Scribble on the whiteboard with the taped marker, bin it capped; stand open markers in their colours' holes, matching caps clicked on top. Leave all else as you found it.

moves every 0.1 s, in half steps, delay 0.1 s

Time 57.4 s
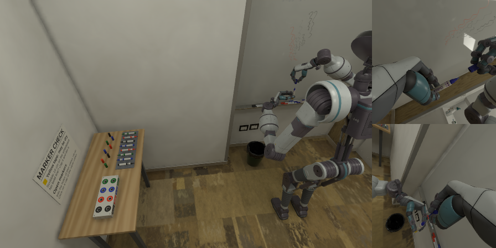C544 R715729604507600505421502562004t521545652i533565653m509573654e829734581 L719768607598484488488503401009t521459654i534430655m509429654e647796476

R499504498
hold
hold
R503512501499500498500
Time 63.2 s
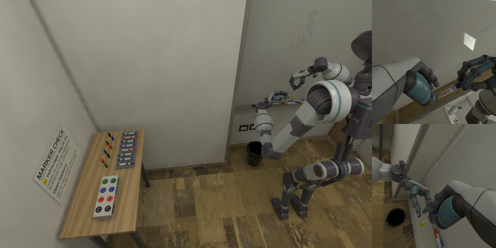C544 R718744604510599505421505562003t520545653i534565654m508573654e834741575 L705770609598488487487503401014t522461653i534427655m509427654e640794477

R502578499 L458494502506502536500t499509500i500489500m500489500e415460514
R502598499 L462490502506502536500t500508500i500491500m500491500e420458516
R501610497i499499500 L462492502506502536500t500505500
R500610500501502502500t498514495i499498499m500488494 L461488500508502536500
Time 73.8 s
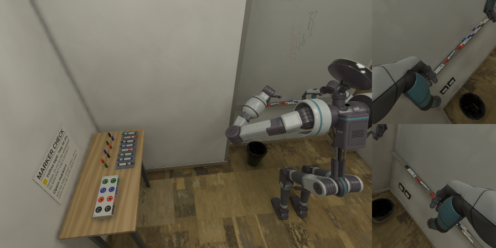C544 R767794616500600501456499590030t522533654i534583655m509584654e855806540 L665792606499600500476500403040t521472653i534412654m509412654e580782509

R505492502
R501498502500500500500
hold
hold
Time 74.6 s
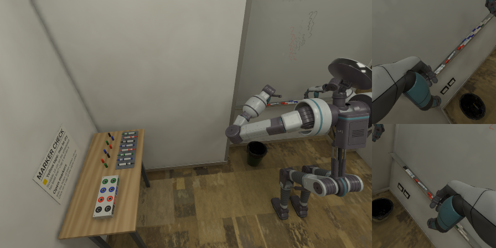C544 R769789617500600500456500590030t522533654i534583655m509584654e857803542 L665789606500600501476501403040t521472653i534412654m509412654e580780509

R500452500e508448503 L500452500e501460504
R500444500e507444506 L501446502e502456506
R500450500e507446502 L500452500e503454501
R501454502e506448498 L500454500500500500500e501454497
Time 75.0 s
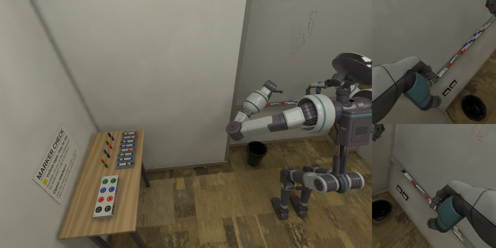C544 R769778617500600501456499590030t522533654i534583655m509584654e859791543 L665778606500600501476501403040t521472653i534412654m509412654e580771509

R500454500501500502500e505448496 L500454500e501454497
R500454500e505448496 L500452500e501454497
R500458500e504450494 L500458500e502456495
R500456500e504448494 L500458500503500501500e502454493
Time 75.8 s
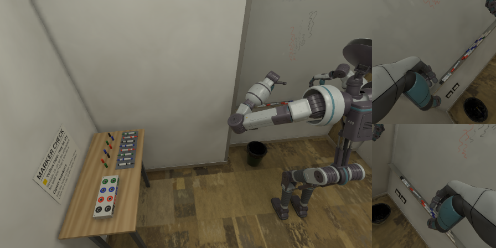C544 R769758617500600502456498590030t522533654i534583655m509584654e861769541 L665758606499600503476502403040t521472653i534412654m509412654e581751508

R500458500e504444488 L500456500e505450490
R500458500e503444486 L500458500e504450488
R500460500e502444484 L500460500e506452487
R499460498e504444483 L499462498e508454486
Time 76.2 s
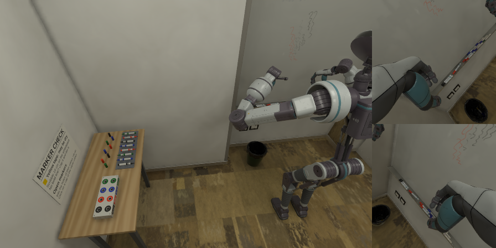C544 R769748617500600502456498590030t522533654i534583655m509584654e861756539 L664748606499600503476502403040t521472653i534412654m509412654e582740506

R501466497e503448481 L499468498e509458484
R501478497498500501500e501454476 L501478497497500499500e511462483
Re502466478 Le511474483
R500508500497500499500 L499506498498500501500
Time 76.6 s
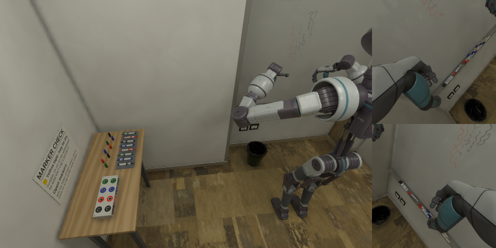C544 R769742617500600501456499590030t522533654i534583655m509584654e862745535 L665742606500600502476502403040t521472653i534412654m509412654e584731502

L499512498
R498500501
L500488504
L500494500500500500500
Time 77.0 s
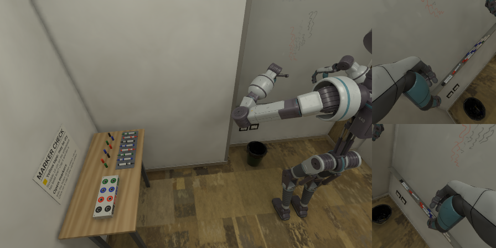C544 R769744617501600500456500590030t522533654i534583655m509584654e862743533 L664744606499600501476501403040t521472653i534412654m509412654e585730501

hold
B497501504
B491501511
B483501519
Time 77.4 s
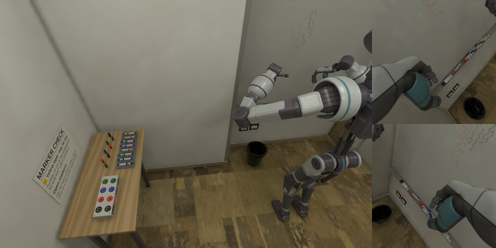C544 R768744616500600500456500590030t522533654i534583655m509584654e862743534 L663744605499600500476500403040t521472653i534412654m509412654e585730500

R500494494 B476502527
B470502535
B464502542
B458502549
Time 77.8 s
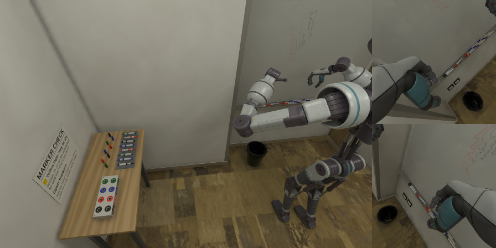C544 R755744607501600500448500585030t522533654i534583655m509584654e857743534 L652744586499600500485500401040t521472653i534412654m509412654e583730479

B452502556
B447502562
B443502567
B439502571
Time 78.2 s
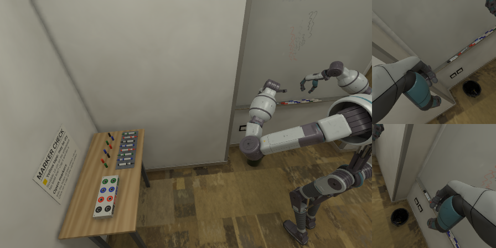C544 R732744587501600500434501575030t522533654i534583655m509584654e846743533 L634744549499600500503500400040t521472653i534412654m509412654e585730434

B436502575
B433502578
B431502581
B430501582
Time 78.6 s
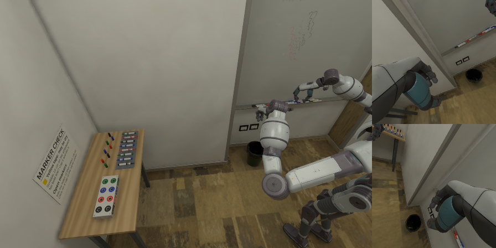C544 R708744555501600500418501558030t522533654i534583655m509584654e831743528 L621744495500600500526500403040t521472653i534412654m509412654e600730373

B429501583
B429502582
B431502581
B433501579
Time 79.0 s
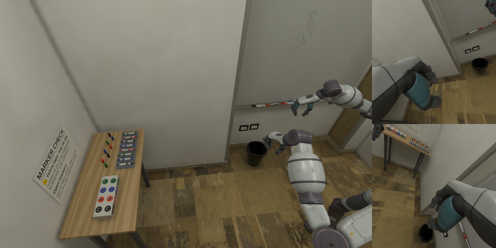C544 R691744515501600501406500535030t522533654i534583655m509584654e817743520 L622744435499600500549501413040t521472653i534412654m509412654e631730312

B434501577
B437502574
B441502569
B445502564
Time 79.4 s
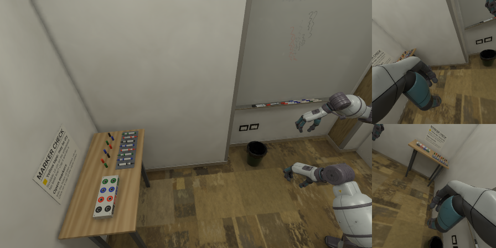C544 R685743476500600501401500513030t522533654i534583655m509584654e806743509 L636744383499600500568501426040t521472653i534412654m509412654e674730264

R499502503498500501500 B450502559
B456502553
B461502546
B467502538
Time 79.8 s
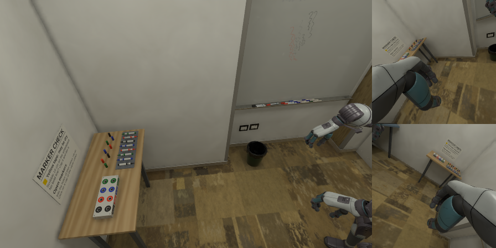C544 R687743446500600500400500496030t522533654i534583655m509584654e800743499 L655743346499600500579501439040t521472653i534412654m509412654e714730234

B474502531
B481502523
B487502515
B494501507
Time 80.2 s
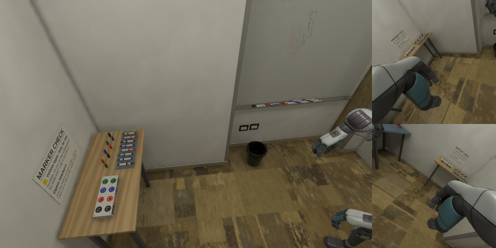C544 R689743431500600500401500487030t522533654i534583655m509584654e797743494 L666743329499600500584501446040t521472653i534412654m509412654e738730221

B501500502
B506499500
B509498501
R496502501 B513497502
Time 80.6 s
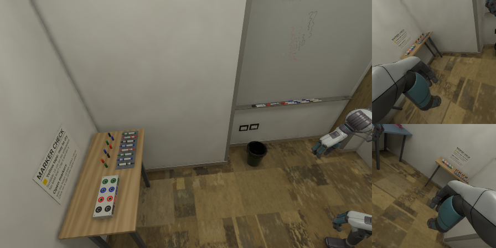C544 R688743431500600500401500487030t522533654i534583655m509584654e796743493 L665744328499600500585501447040t521472653i534412654m509412654e740730220

B517497503
B522497503
B526496503
B530495504
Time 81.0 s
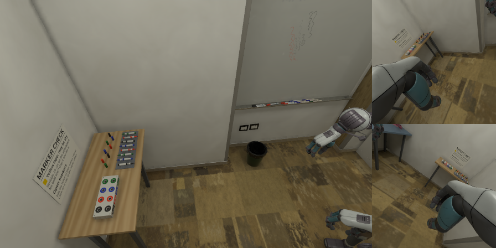C544 R680743433500600500401500486030t522533654i534583655m509584654e788743496 L658743330499600500585501447040t521472653i534412654m509412654e734730222

B533494505
B537493505
B541493505
B545493506
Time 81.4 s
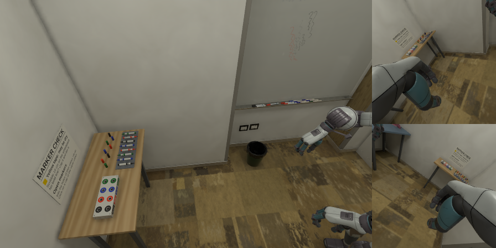C544 R664743437500600500401500484030t522533654i534583655m509584654e772743501 L644743334499600500586501449040t521472653i534412654m509412654e722730226

B548492507
B551491507
B554491507
B556491507
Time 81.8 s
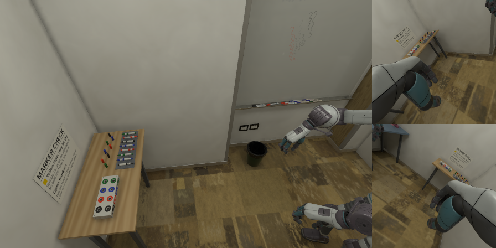C544 R642744441500600500402500482030t522533654i534583655m509584654e750743508 L624744338499600500587501450040t521472653i534412654m509412654e705730232

B559490508
B562490509
B564489509
B566489509
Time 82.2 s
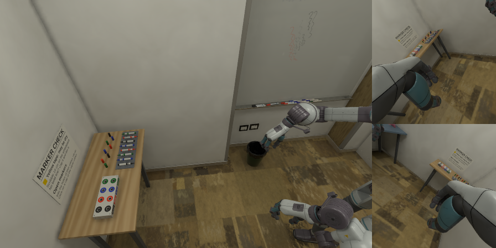C544 R615743447500600500402500480030t522533654i534583655m509584654e722743515 L600743343499600500588501453040t521472653i534412654m509412654e684730239

B568489509
B570488509
B571488509
B572488510
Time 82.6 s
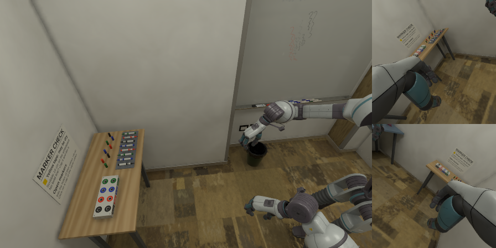C544 R584743452500600500403500477030t522533654i534583655m509584654e690743524 L572744348499600500589501455040t521472653i534412654m509412654e659730247

B573488510
B574488510
B575488510
B575488510
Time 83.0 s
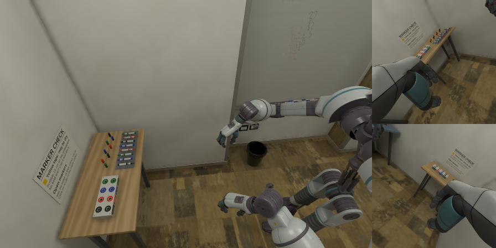C544 R551744457500600500403500474030t522533654i534583655m509584654e655743532 L541744352499600499591500458040t521472653i534412654m509412654e632730254

B574487510
B574487510
B574488510
B573488510
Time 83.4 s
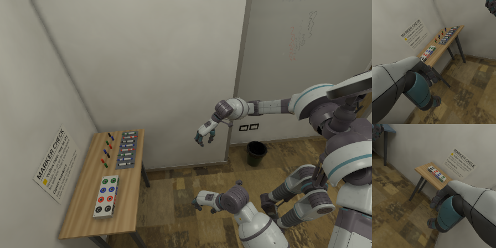C544 R517744461500600500404500471030t522533654i534583655m509584654e618743539 L511744356499600499592500460040t521472653i534412654m509412654e605730260

B572488510
B571488509
B570489509
B568489509
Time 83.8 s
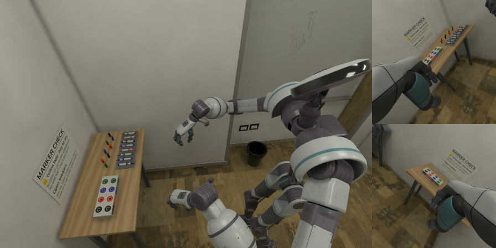C544 R484744464500600500405500468030t522533654i534583655m509584654e583743544 L481744359499600499593500463040t521472653i534412654m509412654e578730265

B566489509
B563489509
B561490508
B559490508
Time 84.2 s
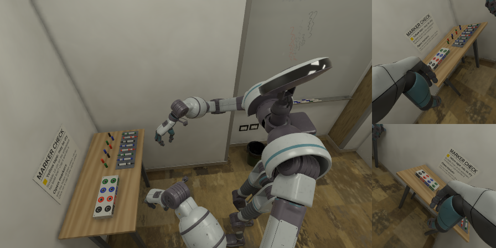C544 R454744465500600500406500466030t522533654i534583655m509584654e551743549 L454744360499600499594500466040t521472653i534412654m509412654e553730270

B556491508
B553491507
B550491506
B547492506
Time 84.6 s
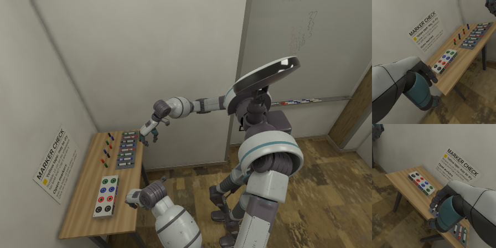C544 R429744466500600500407500464030t522533654i534583655m509584654e523743551 L431744361500600499595500468040t521472653i534412654m509412654e531730273

B544493506
B540493506
B537494505
B533495504
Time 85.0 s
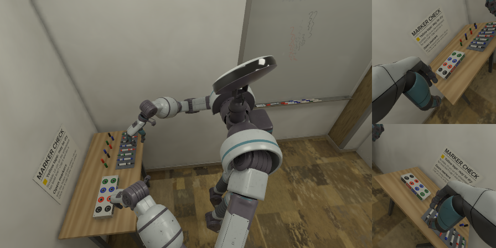C544 R410744466500600500407500462030t522533654i534583655m509584654e501743553 L414744361500600499595500470040t521472653i534412654m509412654e515730275

B529495504
B525495504
B521496503
B517497502
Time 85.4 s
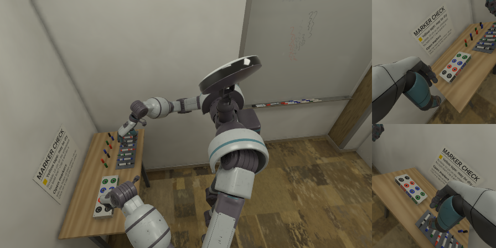C544 R397744466500600500408500461030t522533654i534583655m509584654e486743554 L402744361500600499596500471040t521472653i534412654m509412654e503730276

B512498502
B508499501
B504500500
hold
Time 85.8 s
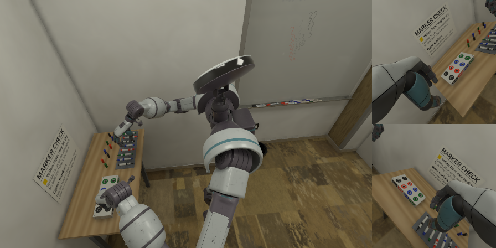C544 R392744466500600500408500461030t522533654i534583655m509584654e480743555 L397744361500600499596500471040t521472653i534412654m509412654e498730276

hold
R498508501500492500500
R491520504500484500500
R485534506500474500500
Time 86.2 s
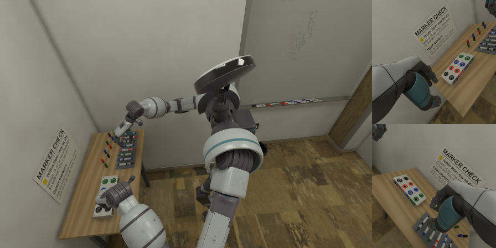C544 R392745466500600500410500457030t522533654i534583655m509584654e480743555 L398744361499600499596500471040t521472653i534412654m509412654e498730276

R483542505500466500500
R483544505498464501500
R483544505498464501500
R483544507500464500500
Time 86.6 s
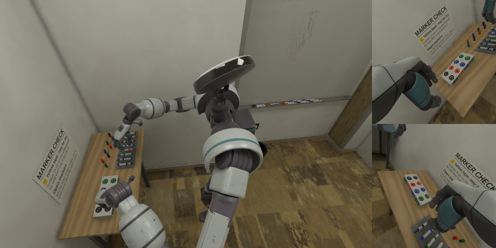C544 R388754467500600500423500436030t522533654i534583655m509584654e482742557 L398744361499600499596500471040t521472653i534412654m509412654e498730276

R483542505500464500500
R481544505500464500500
R483546505499462498500
R483544505497464499500
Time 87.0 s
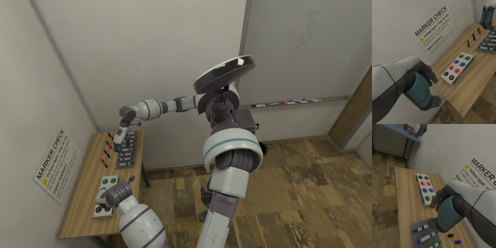C544 R384763468500600501444501417030t522533654i534583655m509584654e481742557 L398744361499600499596500471040t521472653i534412654m509412654e498730276

R483542505498464501500
R484544504500464500500
R484544504500464500500
R487544505500464500500
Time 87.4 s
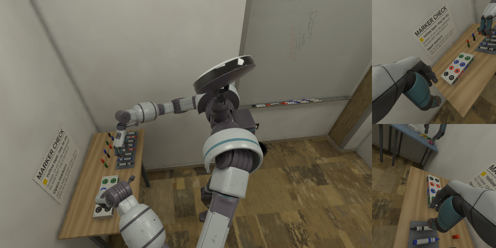C544 R381773469500600500469500405030t522533654i534583655m509584654e478742554 L398744361499600499596500471040t521472653i534412654m509412654e498730276

R488546503500464500500
R490546502502464499500
R493544503502464499500
R496534501500472500500
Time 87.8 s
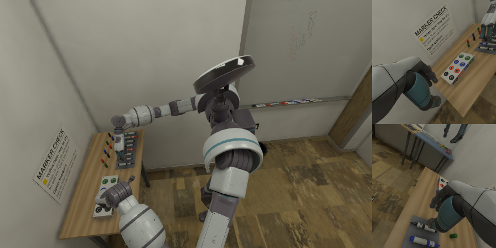C544 R378783469500600500496500400030t522533654i534583655m509584654e473743549 L398744361499600499596500471040t521472653i534412654m509412654e498730276

R500524500500482500500
R500510500
hold
hold
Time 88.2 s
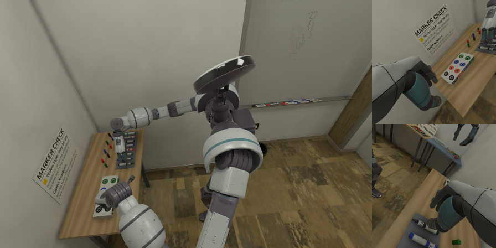C544 R378787470500600499508499400030t522533654i534583655m509584654e470744546 L398744361499600499596500471040t521472653i534412654m509412654e498730276

hold
R496528506t500502500i500498500m500498500
R494556513500498500500t500504499i500499500m500499500
R495570515t500507498i499497499m500497499
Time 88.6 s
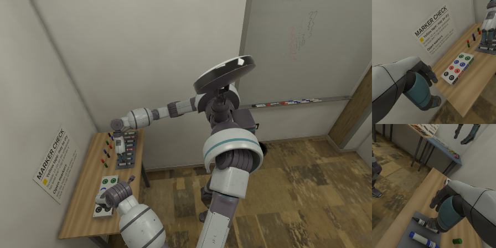C544 R378791470500600500508500400029t522533654i534583655m509583654e470744546 L398744361499600499596500471040t521472653i534412654m509412654e498730276

R494568511t500502500i500499500m500499500
R496562506t500499500
R501550502
R500532500t500498500
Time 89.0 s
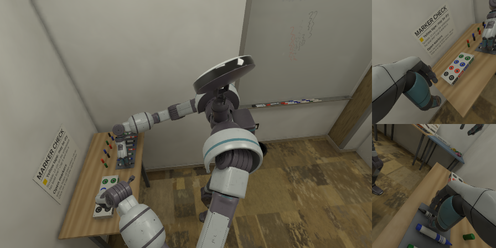C544 R376805472500600499508499400025t522536653i534581655m509581654e471748543 L398744361499600499596500471040t521472653i534412654m509412654e498730276

R500520500
R500510500
hold
hold
R501504502t500502500i500497500m500497500
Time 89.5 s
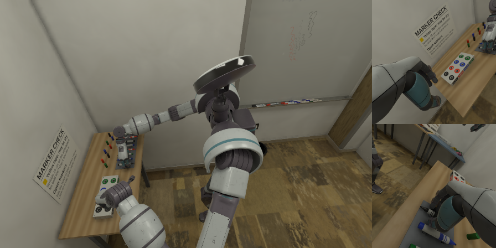C544 R376809472500600500508500400026t521535653i534581655m509581654e472749542 L398744361499600499596500471040t521472653i534412654m509412654e498730276

R501506502t500504500i500495500m500495500
Rm500495500
Rt500504500i500495500m500495500
Rt500505500i500495500m500495500
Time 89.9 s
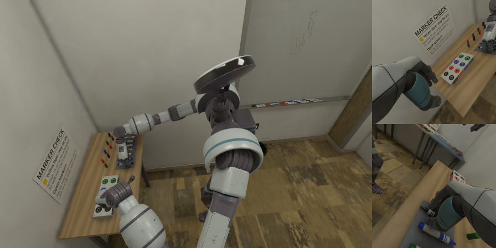C544 R376809472500600500508500400020t521536653i534577655m509577655e472749542 L398744361499600499596500471040t521472653i534412654m509412654e498730276

Ri499500500m500500499
Rt500505500i500501500m500501500
Rt500506500
Rt500506500
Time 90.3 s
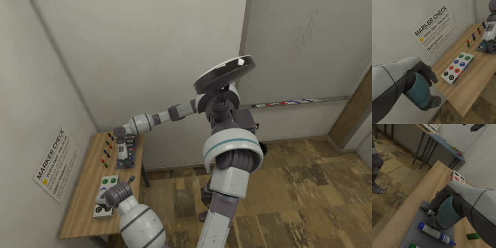C544 R377808472500600500508500400016t521540654i534576655m509576655e472749542 L398744361499600499596500471040t521472653i534412654m509412654e498730276

Rt500507500
Rt500508499
Rt500508499
R500506500t500508499
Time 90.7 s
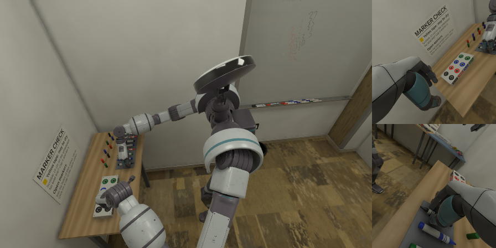C544 R376808473500600500508500400013t521544654i534577655m509577655e472749542 L398744361499600499596500471040t521472653i534412654m509412654e498730276

Rt501508498i499496499m500496499
Rt501513495i499492498m499493497
Rt502518493i498490497m499490496
hold
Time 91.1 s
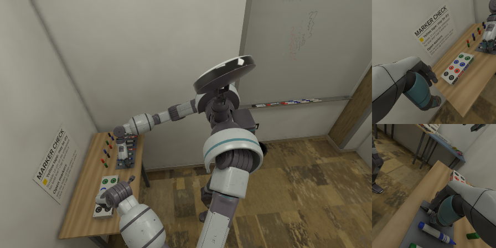C544 R376808473500600500508500400010t521546654i534576655m509576655e472749542 L398744361499600499596500471040t521472653i534412654m509412654e498730276

hold
R500502500i499491497
R500498500
R500492500
R500484500
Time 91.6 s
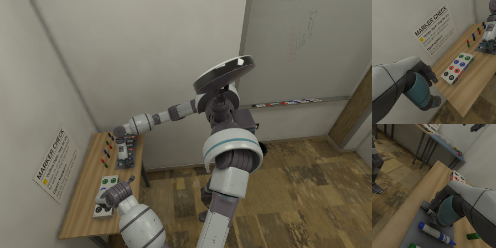C544 R377808472500600500508500400009t521546653i534575655m509575654e472749542 L398744361499600499596500471040t521472653i534412654m509412654e498730276

R500478500
R502476499
hold
R500496500
